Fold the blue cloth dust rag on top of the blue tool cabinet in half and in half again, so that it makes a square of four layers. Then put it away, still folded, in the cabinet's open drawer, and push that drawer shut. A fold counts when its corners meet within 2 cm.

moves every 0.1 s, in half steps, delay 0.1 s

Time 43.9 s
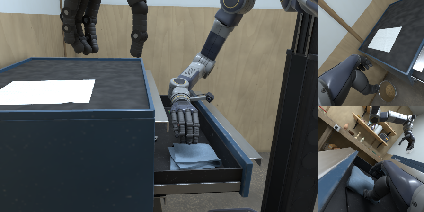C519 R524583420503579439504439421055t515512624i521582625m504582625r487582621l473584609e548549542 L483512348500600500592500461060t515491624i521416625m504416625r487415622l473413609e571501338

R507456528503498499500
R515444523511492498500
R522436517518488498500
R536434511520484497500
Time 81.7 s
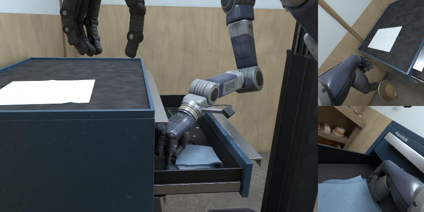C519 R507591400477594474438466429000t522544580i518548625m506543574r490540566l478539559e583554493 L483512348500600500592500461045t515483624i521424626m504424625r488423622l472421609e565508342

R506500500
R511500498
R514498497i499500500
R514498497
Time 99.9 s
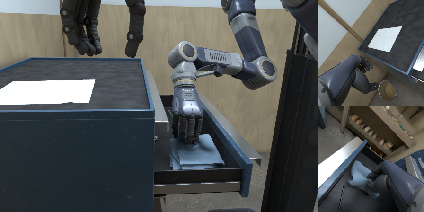C519 R523581417501600495510495401003t515536625i523554627m503555627r487548621l472549610e585546475 L483512348500600500592500461045t515483624i521424626m504424625r488423622l472421609e565508342

R500516517463500497500
R500516517463500495500
R500516517467500496500
R501514515471500498500m501492496
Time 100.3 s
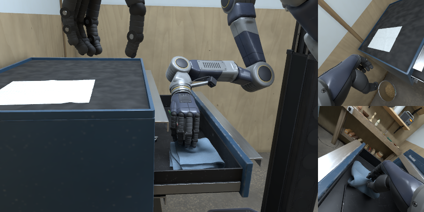C519 R523583419503596472509472405003t515537625i523555627m503555627r487548621l472549609e587549483 L483512348500600500592500461045t515483624i521424626m504424625r488423622l472421609e565508342

R502512511475500497500
R501508509484500498500
R502504505492500499500
R503502503496500499500
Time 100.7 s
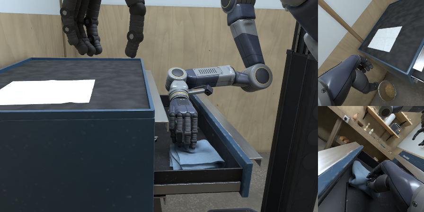C519 R523586421504590457509457410003t515538625i523555627m504556627r487548621l472549610e588552488 L483512348500600500592500461045t515483624i521424626m504424625r488423622l472421609e565508342

R502500501
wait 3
Rt502519493m501492496
Rt501509496i498494497m500500497r500507501l498507501
Rt501491500i499515501m500513499r499518502l498521502
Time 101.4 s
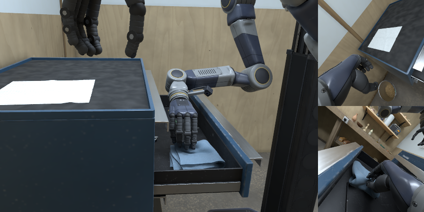C519 R523586421504590457508456410003t515538625i523555627m504556627r487548621l472549609e588552488 L483512348500600500592500461045t515483624i521424626m504424625r488423622l472421609e565508342

Rt500478500i499521499m500517499r499526501l500529500
Rt501475500i499520499m501521499r500524500
Ri499514498m500514499r501515499
Rt500493500i499506499r501508499l501506499
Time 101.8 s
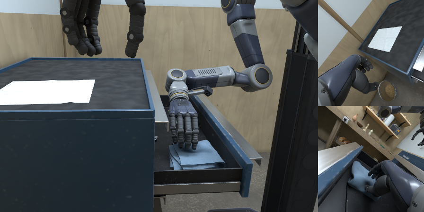C519 R523586421504590457509456410037t515521625i522574627m504573626r486572623l471576610e588552488 L483512348500600500592500461045t515483624i521424626m504424625r488423622l472421609e565508342

Rm500502500
hold
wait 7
R503498503
R501492509
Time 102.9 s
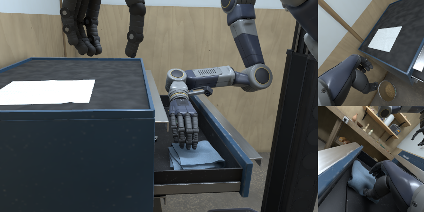C519 R523586421504590457509456410051t515514625i521580626m504580625r487580622l472581609e588552488 L483512348500600500592500461045t515483624i521424626m504424625r488423622l472421609e565508342

R501486515
R500478517502500501500
R501472515504500501500
R502470505515500501500
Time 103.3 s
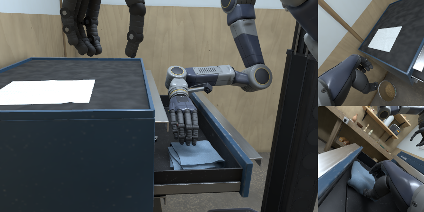C519 R523583423504590457509457410051t515514625i521580626m504580625r487580622l472581609e588552489 L483512348500600500592500461045t515483624i521424626m504424625r488423622l472421609e565508342

R504474495523500502500
R504476489525500503500
R505478487523500502500
R503482491518500502500
